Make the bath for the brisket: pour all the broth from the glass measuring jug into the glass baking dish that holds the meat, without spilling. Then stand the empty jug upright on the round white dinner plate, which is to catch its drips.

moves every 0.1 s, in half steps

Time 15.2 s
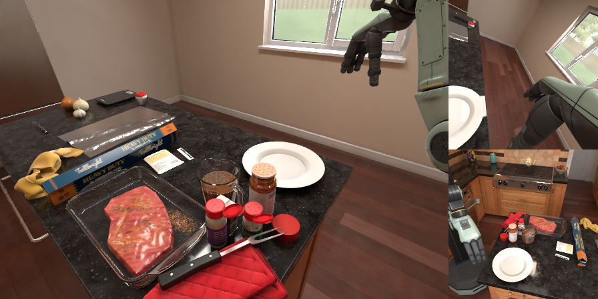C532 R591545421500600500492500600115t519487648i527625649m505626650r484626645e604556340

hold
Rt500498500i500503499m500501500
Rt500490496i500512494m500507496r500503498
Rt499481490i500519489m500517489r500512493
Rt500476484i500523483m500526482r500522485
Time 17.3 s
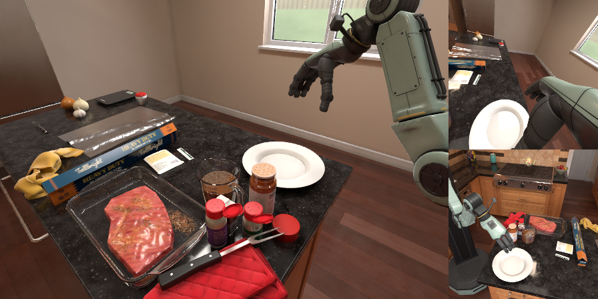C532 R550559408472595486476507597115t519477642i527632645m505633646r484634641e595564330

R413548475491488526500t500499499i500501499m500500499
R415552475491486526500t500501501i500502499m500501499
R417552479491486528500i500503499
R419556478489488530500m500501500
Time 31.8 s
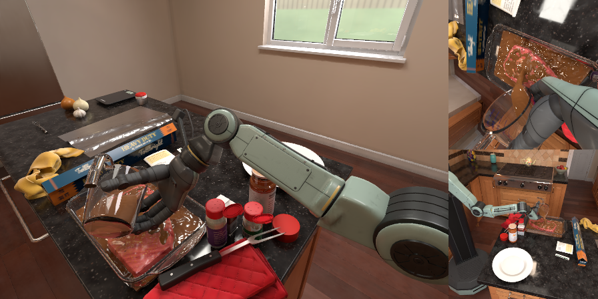C532 R442585337415506448492597523096t520487647i527603650m505601650r483595645e562567304

R500496506486500498500
R500496506486500498500
R502496504486500498500
R502496504486500498500
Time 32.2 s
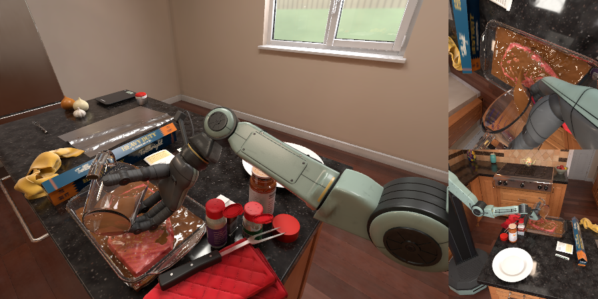C532 R441585338415501447493599513096t520487647i527603650m505601650r483595645e561565306

R502494506486500498500
R500496506486500498500t499526505
R500496508484500498500
R500496510480500499500
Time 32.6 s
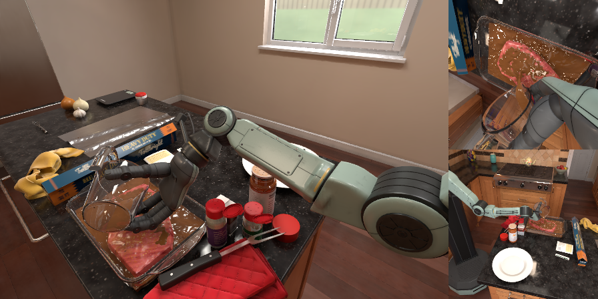C532 R441585339415497447494600503096t520487647i527603650m505601650r483595645e559562310

R500494512476500499500
R500490512474500497500
R500490512476500497500
R500492510480500499500
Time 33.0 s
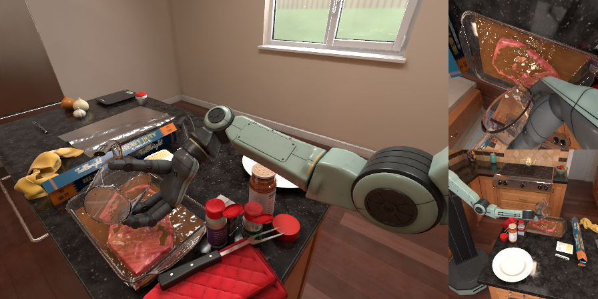C532 R441583342415488449496598482097t520486647i527603650m505601650r483595645e557557315

R502496506488500498500
R502496502
hold
hold
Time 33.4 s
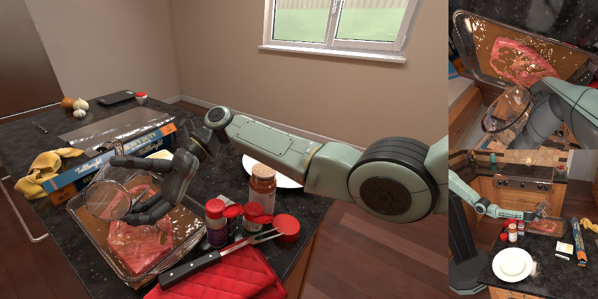C532 R441583343415486450497597477097t520486647i527603650m505601650r483595645e556555317

Rt498527505r501498500
hold
R500498500
R500500500
